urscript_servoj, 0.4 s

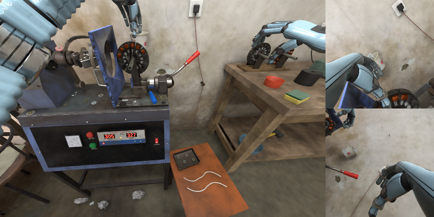R joints 30 71 29 91 92 -56 -34, 621 -428 1111, 60 0 -80, 72 45 53, 70, tips 16 46 128, 25 132 128, 7 133 127, -11 133 122, -27 136 106. L joints 111 40 -46 58 55 -81 31, 762 63 1164, 7 0 -100, -99 10 -7, 70, tips 16 -46 128, 25 -132 127, 6 -132 127, -11 -133 122, -28 -136 106. Torso joints 263. Camera 178 -7 1227, 76 -6 -65, -7 -100 0
servoj([0.5294, 1.2314, 0.5000, 1.5919, 1.5983, -0.9767, -0.5980]) # right
rq_move(89) # right
set_thumb([0.016, 0.046, 0.128]) # right
set_index([0.025, 0.132, 0.128]) # right
set_middle([0.007, 0.133, 0.127]) # right
set_ring([-0.011, 0.133, 0.122]) # right
set_little([-0.027, 0.136, 0.106]) # right
servoj([1.9404, 0.6914, -0.7945, 1.0051, 0.9624, -1.4068, 0.5478]) # left
rq_move(91) # left
set_thumb([0.016, -0.046, 0.128]) # left
set_index([0.025, -0.132, 0.127]) # left
set_middle([0.006, -0.132, 0.127]) # left
set_ring([-0.011, -0.133, 0.122]) # left
set_little([-0.028, -0.136, 0.106]) # left
set_torso([0.263])

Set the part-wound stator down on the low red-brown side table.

servoj([0.5322, 1.2338, 0.4981, 1.5859, 1.6006, -0.9789, -0.6001]) # right
set_thumb([0.016, 0.045, 0.128]) # right
set_index([0.025, 0.133, 0.128]) # right
set_middle([0.007, 0.132, 0.127]) # right
set_ring([-0.011, 0.132, 0.122]) # right
servoj([1.9310, 0.6936, -0.7933, 1.0078, 0.9524, -1.3875, 0.5494]) # left
rq_move(90) # left
set_middle([0.006, -0.131, 0.127]) # left
set_ring([-0.011, -0.134, 0.122]) # left
